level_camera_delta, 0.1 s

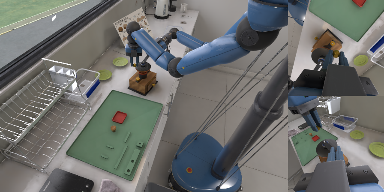R 35 664 1056, -78 41 -47, -51 0 86, 7. L -53 649 911, 0 100 0, -100 0 1, 23. Base. Camera 1737, 1 71 70, 100 -1 0

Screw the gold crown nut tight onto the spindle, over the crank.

R500500500500500500493 L517497523500483500477
